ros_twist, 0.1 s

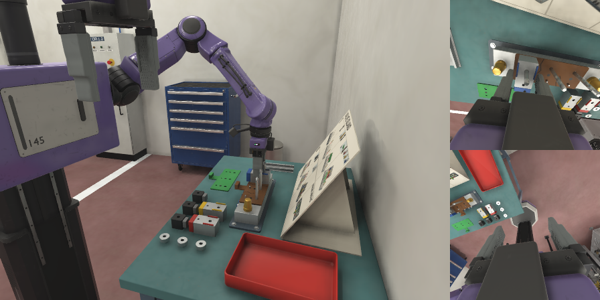R 478 -105 424, 0 0 -100, 0 -100 0, 94. L 480 416 84, 0 0 -100, 18 -98 0, 48. Base. Camera 773 -366 468, -44 82 -35, 88 47 -2

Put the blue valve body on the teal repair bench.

right_twist: {linear: {x: 0.000, y: 0.000, z: 0.000}, angular: {x: 0.00, y: 0.00, z: 0.00}}
right_gripper: {position: 0.094}
left_twist: {linear: {x: 0.001, y: -0.004, z: -0.028}, angular: {x: 0.00, y: 0.00, z: 0.00}}
left_gripper: {position: 0.048}
cmd_vel: {linear: {x: 0.000, y: 0.000}, angular: {z: 0.00}}
